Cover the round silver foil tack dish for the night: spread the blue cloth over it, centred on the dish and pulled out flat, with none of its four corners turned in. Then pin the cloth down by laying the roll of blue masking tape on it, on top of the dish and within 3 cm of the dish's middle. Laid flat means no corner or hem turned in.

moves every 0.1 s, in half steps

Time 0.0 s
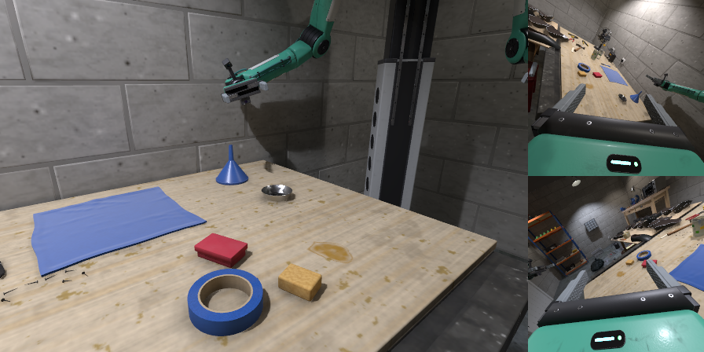C518 R489508470522508403406528481110e552462558 L641505399400507493491459591110e707474491

R501498502 L501498502
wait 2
Re503506505 Le502508503
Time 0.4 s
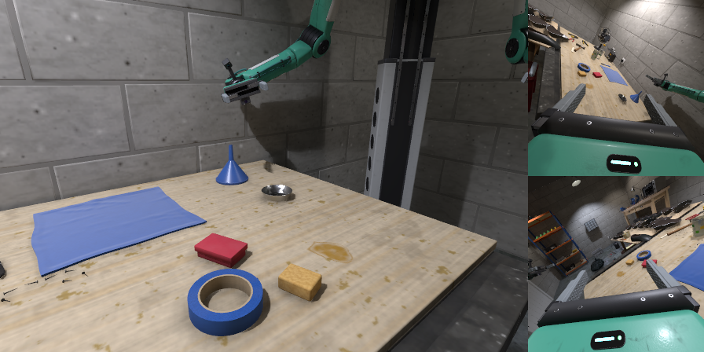C518 R489509470522508403406528481110e552462558 L641505399400507493491459591110e707474491

R503496501e503512508 Le502514503
Re504514509 Le503518505
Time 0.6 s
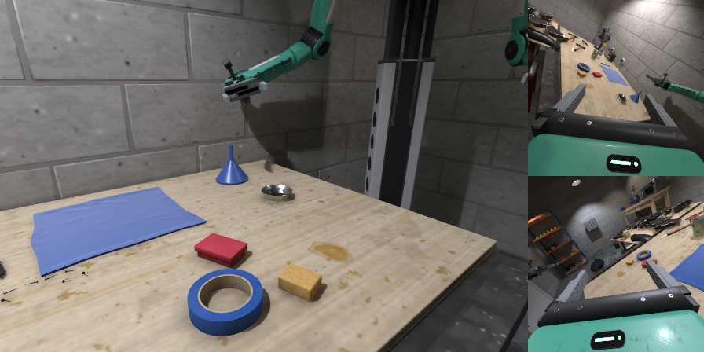C518 R489508470522508403406528481110e552463559 L641505399400507493491459591110e707476491

Re505514511 L503496501e503520505
Re505518511 Le504524507
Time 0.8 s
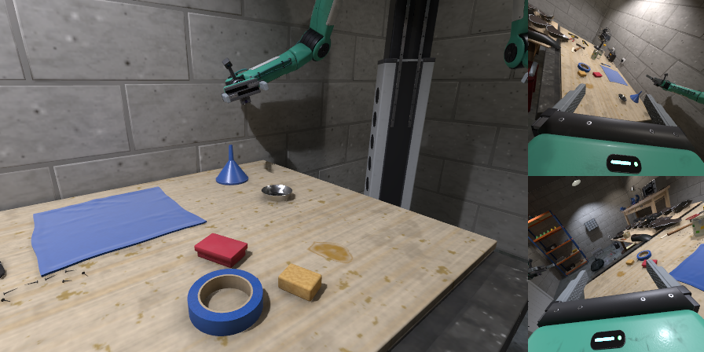C518 R489508470522508403406528481110e552465560 L641505399400507493491459591110e707478492

Re504522514 Le504528507
Re504524514 Le506530506
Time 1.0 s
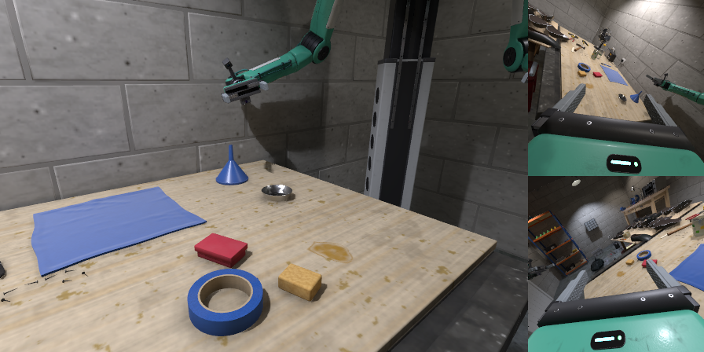C518 R489508470522508403406528481110e553467562 L641505399400507493491459591110e708481492

Re504526514 L501496502e506532506
Re504528517 Le506536506
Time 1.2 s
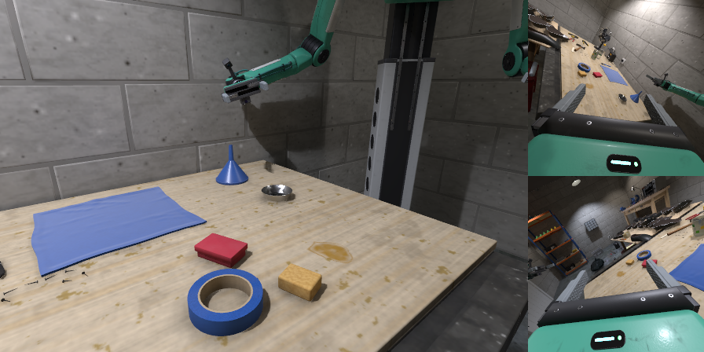C518 R489508470522508403406528481110e553470563 L641505399400507493491459591110e709484493

Re504530517 Le506538506
R501496502e502532518 Le506540506
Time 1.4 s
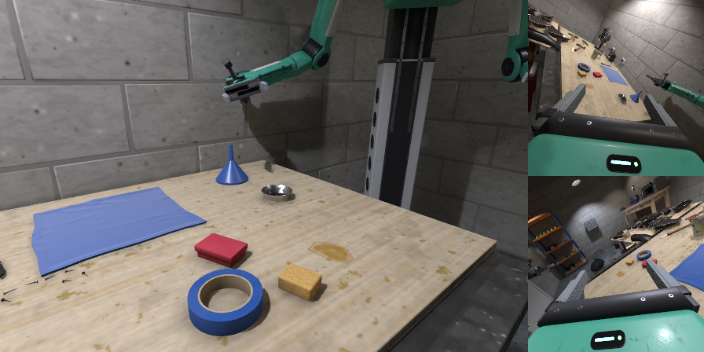C518 R489508470522508403406528481110e554473565 L641505399400507493491459591110e709488494

Re502532518 Le507542503
Re502534518 Le507544503
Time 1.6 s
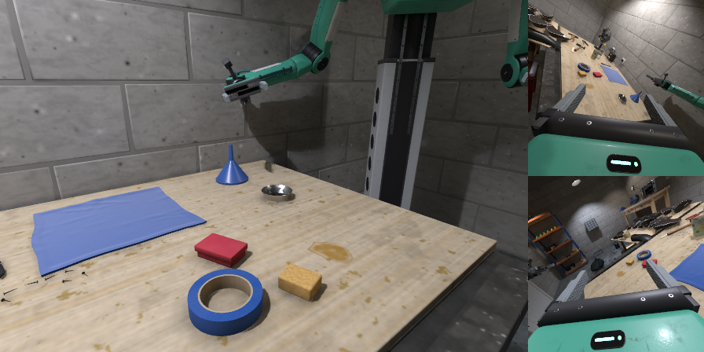C518 R489508470522508403406528481110e554476567 L641505399400507493491459591110e710492494

Re501534516 Le507544503
Re501532516 Le506542501
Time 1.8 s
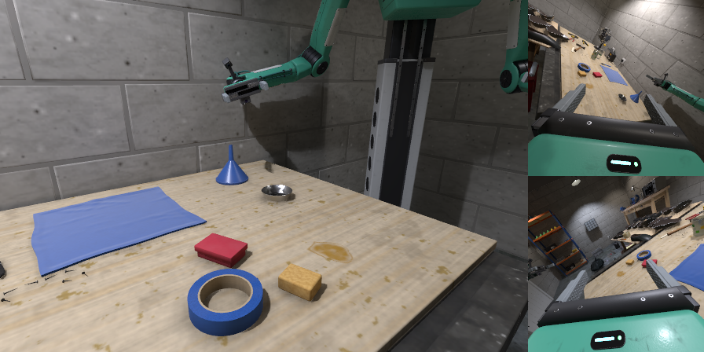C518 R489508470522508403406528481110e554480569 L641505399400507493491459591110e711497494

Re500532514 Le506542498
Re498532516 Le506542498
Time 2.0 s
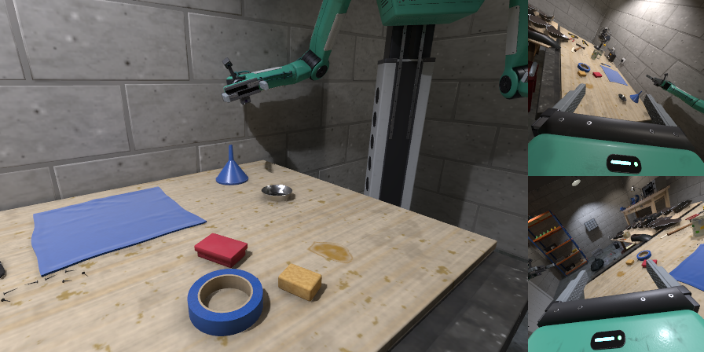C518 R489508470522508403406528481110e554483570 L641505399400507493491459591110e711501494

R503498501e498532516 Le508542497
Re497532514 Le507542496
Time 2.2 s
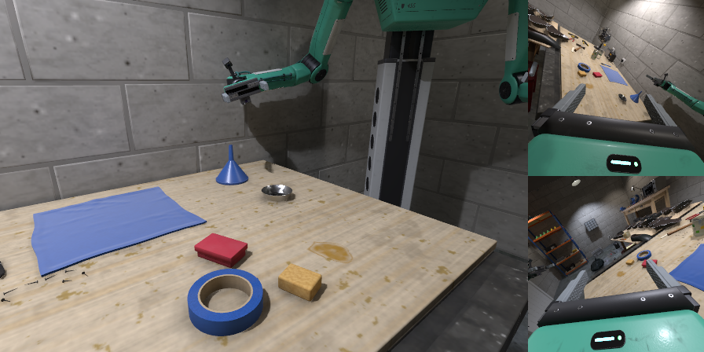C518 R489508470522508403406528481110e554486572 L641505399400507493491459591110e712506494

Re497532514 Le505542497
Re497532514 Le504542495
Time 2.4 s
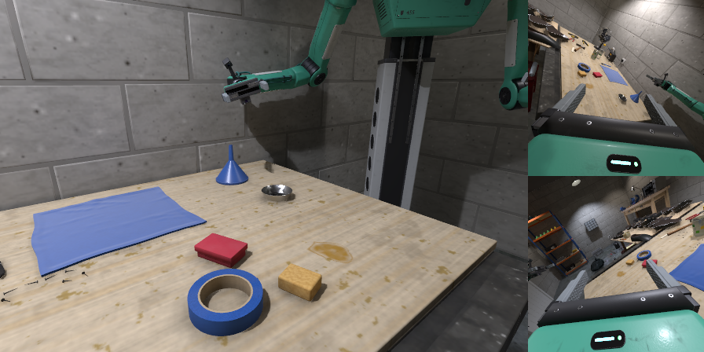C518 R489508470522508403406528481110e553489573 L641505399400507493491459591110e713510494

Re496532512 Le506542494
Re496532512 Le504542492
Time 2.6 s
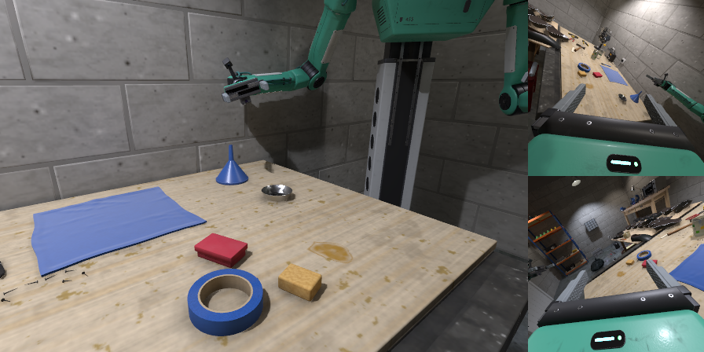C518 R489508470522508403406528481110e553493575 L641505399400507493491459591110e713514493

Re494532513 Le504542492
Re493532512 Le506542491
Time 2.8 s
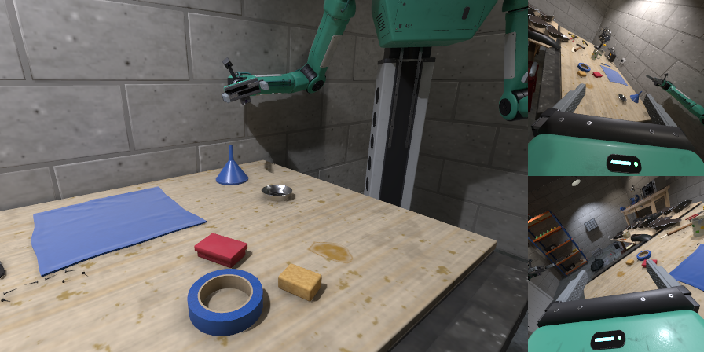C518 R489508470522508403406528481110e553496576 L641505399400507493491459591110e714519492

R503498501e493532512 Le505542489
Re495530511 Le505538489
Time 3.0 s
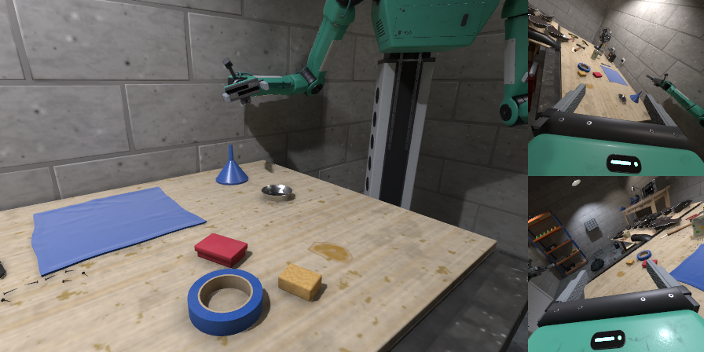C518 R489508469522508403406528481110e552499577 L641504399400507493491459591110e714523491

hold
hold
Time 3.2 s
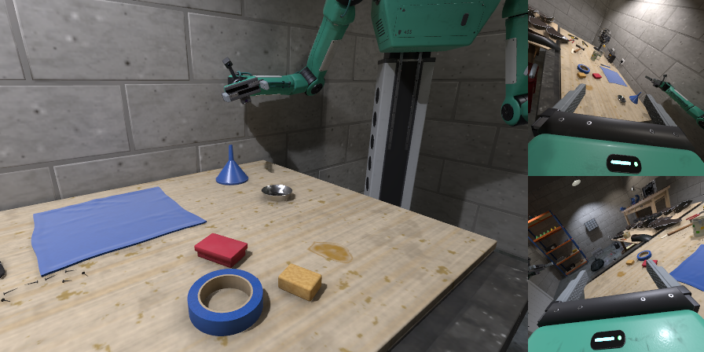C518 R489508470522508403406528481110e552499577 L641502399400507493491459591110e715523490

hold
hold
hold
